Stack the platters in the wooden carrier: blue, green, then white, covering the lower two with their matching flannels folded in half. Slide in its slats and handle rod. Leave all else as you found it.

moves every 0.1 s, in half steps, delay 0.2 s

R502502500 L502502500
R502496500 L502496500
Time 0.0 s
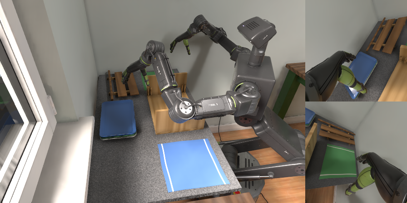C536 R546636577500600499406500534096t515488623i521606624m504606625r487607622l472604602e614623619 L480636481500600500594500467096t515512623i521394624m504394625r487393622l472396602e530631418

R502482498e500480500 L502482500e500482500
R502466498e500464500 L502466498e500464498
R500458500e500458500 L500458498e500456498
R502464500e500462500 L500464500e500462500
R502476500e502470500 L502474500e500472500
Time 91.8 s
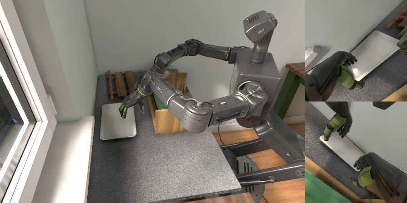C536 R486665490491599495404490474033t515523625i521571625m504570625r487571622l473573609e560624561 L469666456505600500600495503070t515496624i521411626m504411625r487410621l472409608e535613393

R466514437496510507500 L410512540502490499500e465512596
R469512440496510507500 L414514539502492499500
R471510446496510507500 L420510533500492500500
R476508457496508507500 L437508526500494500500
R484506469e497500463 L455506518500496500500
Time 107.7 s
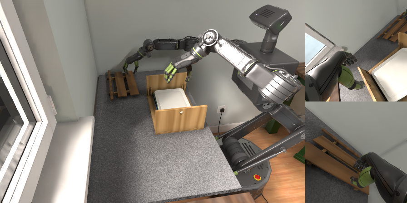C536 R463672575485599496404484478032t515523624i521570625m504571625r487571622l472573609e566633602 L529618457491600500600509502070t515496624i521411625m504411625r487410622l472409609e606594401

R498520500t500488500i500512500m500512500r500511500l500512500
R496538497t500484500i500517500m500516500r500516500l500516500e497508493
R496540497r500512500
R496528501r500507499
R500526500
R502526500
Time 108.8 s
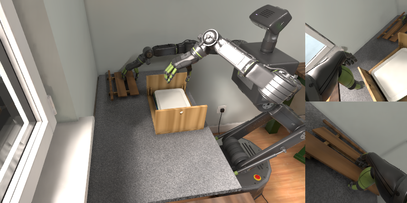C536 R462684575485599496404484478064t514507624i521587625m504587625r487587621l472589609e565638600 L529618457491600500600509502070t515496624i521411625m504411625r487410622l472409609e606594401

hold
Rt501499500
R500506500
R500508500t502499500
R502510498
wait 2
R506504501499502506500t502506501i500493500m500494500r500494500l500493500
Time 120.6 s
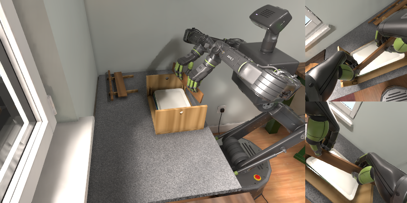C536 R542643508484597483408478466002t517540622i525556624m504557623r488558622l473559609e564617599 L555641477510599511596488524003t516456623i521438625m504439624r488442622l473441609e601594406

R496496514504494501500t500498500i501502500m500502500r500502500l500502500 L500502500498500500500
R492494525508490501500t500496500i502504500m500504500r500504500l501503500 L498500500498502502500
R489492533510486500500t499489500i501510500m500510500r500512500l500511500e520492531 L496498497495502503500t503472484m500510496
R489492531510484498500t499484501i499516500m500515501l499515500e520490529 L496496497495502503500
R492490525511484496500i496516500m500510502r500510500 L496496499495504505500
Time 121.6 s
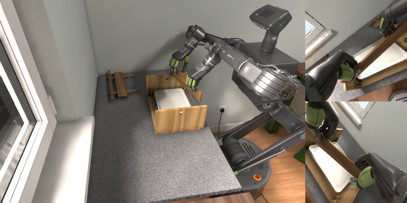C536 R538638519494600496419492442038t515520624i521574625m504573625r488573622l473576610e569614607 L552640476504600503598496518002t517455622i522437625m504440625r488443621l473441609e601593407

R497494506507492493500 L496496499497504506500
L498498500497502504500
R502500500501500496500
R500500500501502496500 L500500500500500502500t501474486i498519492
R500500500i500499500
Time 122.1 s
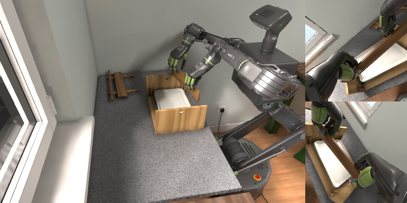C536 R538637520499600500422499438038t515520624i521574625m504573625r488573622l473576610e569613606 L551639476501600500599499516002t517455623i522437625m504440625r488442621l473441609e601592407

L500500498500500500500
hold
hold
R494502497t500504500m500496500r500494500l500496500
R486502496
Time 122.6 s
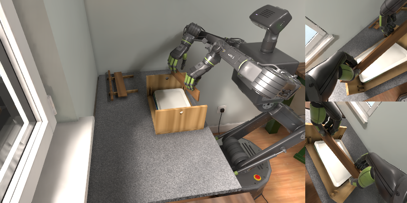C536 R537637520500600500421500439038t515520624i521574625m504573625r488573622l473576610e569613606 L551639476500600500599500515002t516455623i520437625m504440625r488442621l473441609e601592407

R486504496t500504500m500496500r500494500l500496500
R490502497t500504500i500501500m500496500r500494500l500496500
R496502497i500501500m500496500r500494500l500495500 L502502500
Rt500503500m500496500r500494500l500495500 Lt500474487m501510495
Rt500504500m500496500r500494500l500494500
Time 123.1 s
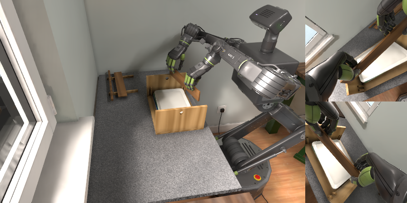C536 R534637519500600500421500438029t515526624i521574625m504566625r488563622l473569610e568613605 L551639476500600500599500516002t517455623i520437625m504440625r488443621l473441609e601592407

Rm500496500r500494500l500494500
Rt500504500m500495500r500494500l500494500
Rt500503500m500495500r500494499l500494500
R502502500t500504500m500495500r500495499l500494500
Rt500504500m500495500l500494500
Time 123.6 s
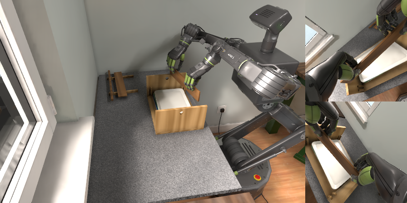C536 R534637519500600500421500438020t515532624i521574625m504560625r487554622l473560610e568613605 L551639476500600500599500516002t516455623i520437625m505440624r488443621l473441609e601592407

Rt500504500m500495500l500495500
Rt500504500m500499500
Rt500504500
Rt500504500
Rt500501500m500499500r500502501l500501500
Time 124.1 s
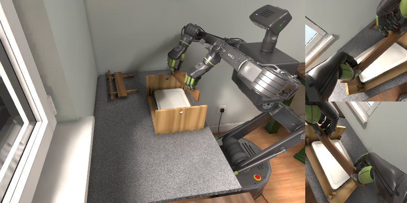C536 R534637519500600500421500439013t516537624i521574625m504556626r488551621l473553610e568614605 L551639476500600500599500516002t516456623i520438625m505440624r488443621l473441609e601592407

Rt501512496i500493499m500495498r500508500l500508500
R500504500t502524489i499486497m500491496
Rt504532482i499482495m501488494
Rt503528484m501487493
R502502498t503527486i500489497m501483492r500499500l500499500
Rt502526486
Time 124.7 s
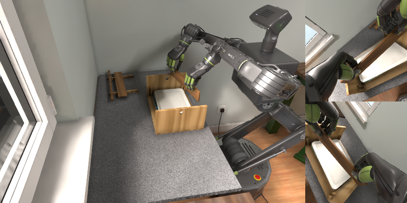C536 R534638519500600500421500438002t516544622i520564623m504558626r488559621l473561610e568614605 L551639476500600500599500516002t516455623i520437625m505440624r488443621l473441609e601592407

Lt499474487
hold
hold
R517496492500502500500 L515496494500504500500
R532488487500504500500 L530492486500506500500
R537488483500506500500 L537494483500506502500
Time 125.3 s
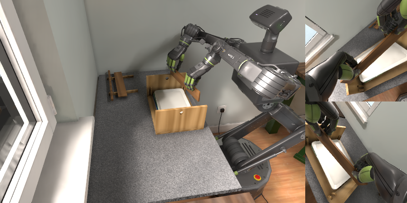C536 R536637518500600500421500439001t516544622i520563624m503557626r488558621l473560610e568613604 L553638475501600500599499514002t516455623i520437625m505440624r488443621l473441609e602592406

R535496485t502526487i500490497m502483491 L532502487500506502500t499475487r500503499
R522518491500504500500 L519522493500506500500
R512538498500506498500 L507540497500506500500
R518540503500512498500 L502540500500512500500
R529530506500518500500 L502532500498518500500
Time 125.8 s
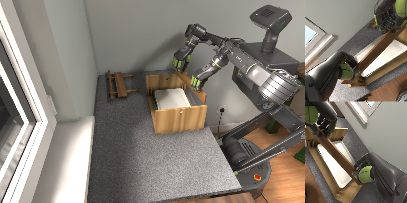C536 R543640516500600500418500443001t516543623i520563624m500557626r487557621l473560610e567613603 L558642472500600500600500509002t516455623i519437625m505440624r488444621l473441609e606595401

R536526505500522500500e502492502 L502526498500522500500
R536528505500522500500t501526487m505482491 L502526498500522500500
R528530504500516500500 L502530498500516500500e508514487
R518534503500510500500 L502536500500510500500
R508538501500506500500 L502538500
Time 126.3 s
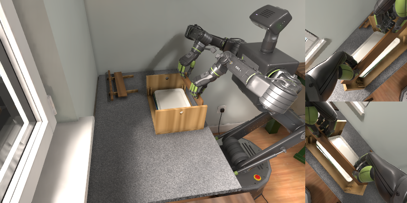C536 R551648517500600500409500458001t516543623i520563624m501556626r487557621l473560610e567613603 L559651472500600500600500491002t516455623i519437625m505440624r488444621l473441609e607601396

R504536501 L500536500
R502522500 L500522500t499476488i501519493m500511495
Rt500525487m505482490
hold
Rm505481489
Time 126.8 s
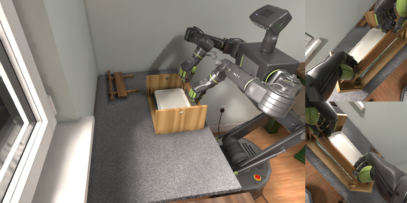C536 R552654517500600500409500459001t515543623i520563624m500556626r487557621l473560610e567616603 L559657472500600500599500490002t516455623i521437625m504440624r488444621l473441609e606604396

R500502500500500498500 L502502500500500498500
R498506500502498488500 L504504503502500488500t498476487i499518493
R498510500501496480500 L506508503503498480500
R498512500500498484500t499525487m502482490 L504510503500498484500
R496512499501500492500 L500512502499498492500
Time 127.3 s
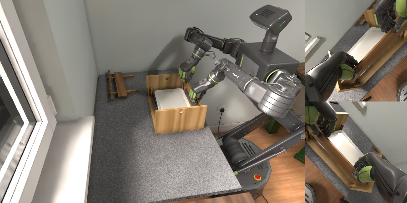C536 R552655518508600501410507458002t516543623i521563624m503557626r488557621l473560610e566617603 L560657472508600501599492491002t516456623i521437625m504441624r488444621l473441609e606604396

R494510497501500496500 L496510499
R492506497t499525487m503481489 L492506499
R490504499500500502500 L488504498500502502500
R492502499499500506500 L490502499499502506500
R500504500498500512500t498525487m500482490 L500502500498500512500
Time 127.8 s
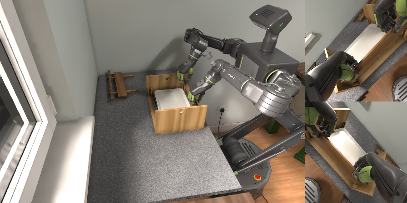C536 R550657517512599501410511458002t516543623i521562624m505557626r488557621l473560610e566618603 L558659472512599501599488492002t516456623i521437625m504441624r488444621l473441609e604605397

R510504501498500516500 L512504504498500516500
R518506503497500518500 L518508503497500518500t498477488m500510494r500503499
R520508503497500518500 L520508503499500518500
R514506502498500512500 L514506502
R506502499 L506504501499500504500
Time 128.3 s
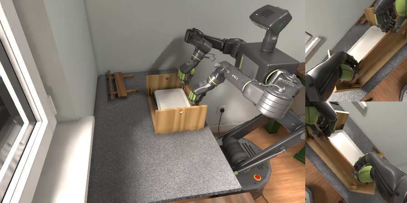C536 R552658518497600499410497457002t516543623i521562624m506557626r488557621l473560610e567619604 L560660472497600499600503492002t516455623i521437625m503441624r487444621l473441609e605606396

hold
hold
R502518500 L502518500e498502502
R504536501 L504536501e493512503
R504540501 L504540501e492518501
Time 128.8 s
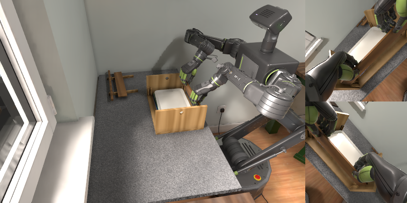C536 R552660518496600499410496457002t516543623i521562624m506557626r488557621l473560610e567620604 L560662472496600499600504492002t516456623i521437625m503441624r487444621l473441609e605606396

R502538500 L502536500
R502532500 L502530500t498477489r500501500
R502526498 L502524500
R502524498t498524488i500491497 L502518500
R502522498 L502516500
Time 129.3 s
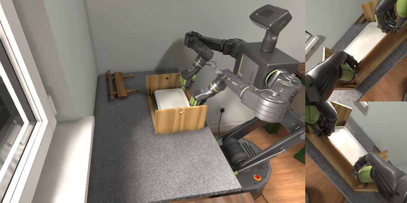C536 R553669518496600499410496458002t516543623i521562624m506557626r488557621l473560610e567625605 L561670472496600499600504492002t516456623i521437625m503441624r487443621l473441609e603611396

R502514498
L502506498
hold
Rm499481489
Rt498519492i499494498m499486493 Lt498483492i500514495m501507497r500501500
R502500498t499506498i500498500m500495498 L502500498t499494498i500505499m500503499r500501500
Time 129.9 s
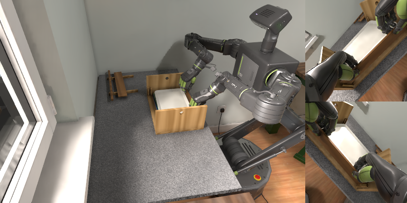C536 R553672518496600499409496458002t516543623i521562624m506557626r488557621l473560610e567627605 L561672472496600499600504492002t516456623i521437625m503441623r487443621l473441609e603612396

R500496500t501499500i500501500m501501500r500501500l500501500 L502494500t500501500i500499500m500499500r500499500l500499500
R502482498t500497500i501503500m501503500r500504500l500504500e500482500 L502482500t500503500i500497500m500497500r500497500l500496500e502496500
R502466498t500496500i500505500m502505500r500506500l500506500e500472498 L502466500t499505500i500496500m500495500r500496500l500494500e508476501
R498450500t499489500i500508501m501508499r500506500l500507500 L502452498t499513500i499495499m500493500r500492500l500494500
R490438502500502500500i500505501m499506499 L500444498t499512501i499497500m500496501r500494500l500496500
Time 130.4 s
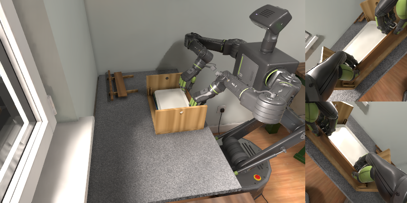C536 R553667518496600499410496457009t516539624i521565624m506560627r487561621l473563610e567624605 L561668472496600499600504492009t516459623i522433626m503437624r487441622l473437609e604610396

R469430503500504500500i500500501m499502499 L498450498i500501500m501501501
R448428506500506502500i500495500m498500499 L497460495i500505500
R431432516499506504500i500494500 L493466495r501500500
R423438525497506504500m499499500l500499500 L490466497500500502500
R420448536498508502500e514482516 L488464498502500502500
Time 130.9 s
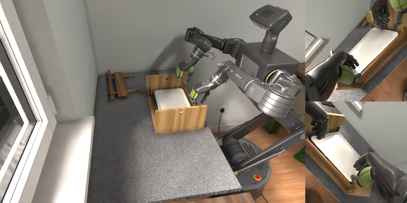C536 R544651519495600499408495460022t515529624i521567625m505565625r487565621l473568610e568616605 L560656471496600499600504492021t515471624i521434625m504435625r487435622l473433609e607604395

R418456546499508504500 L486464498
R419466557499508504500 L484462498e505480505
R420474563497508504500 L482460499500498502500e503478507
R423484569499508506500 L482462501e499482510
R425492572499508506500 L482462499500500502500e499488506
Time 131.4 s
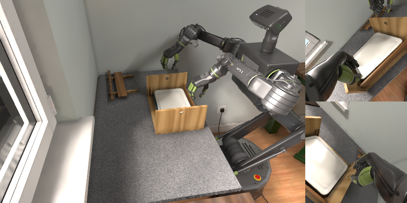C536 R519637533493600498406492468020t515529624i521564625m504564625r487565621l473567610e571613610 L555645470495600500600505492020t515471624i521435625m504436625r488435622l473433609e608599396

R424498576499508504500 L480462499e501484506
R428500578499508504500 L480464499502500502500
R430502578499508504500 L480464499
R430504578499508504500 L480462499500498502500
R429504580499508504500 L480464497
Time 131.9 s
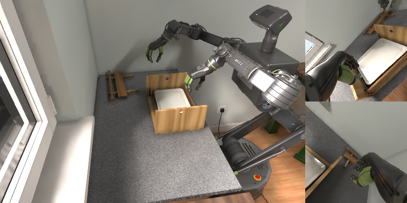C536 R500636551490599498404490474020t515529624i521564625m504564625r487565621l473567610e574616614 L550635470493600500600507493020t515471624i521435625m504436625r488435622l473433609e608595398

R431504581499508504500 L480464497
R432504577499506504500 L482464495502500502500
R430502576499506506500e488496484 L481464495
R430498572499508506500 L483466493
R435494569499508504500 L485470494500500502500
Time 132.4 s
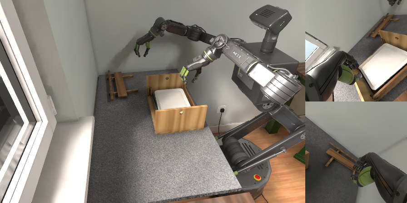C536 R477637575487599497403487481020t515529624i521564625m504564625r487565621l473567610e572617611 L543623469492600500599508494020t515471624i521435625m504436625r488435622l473433609e607592401

R450496551499506504500 L489476494
R465496533 L493484495
R483496516 L499492496
hold
hold
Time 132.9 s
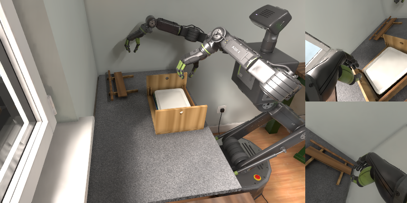C536 R465637588485599497402485485020t515529624i521564625m504564625r487565621l473567610e567615603 L540618468492600500599508494020t515471624i521435625m504436625r488435622l473433609e607591402

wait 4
R502500498
hold
hold
B504501501
B513504504
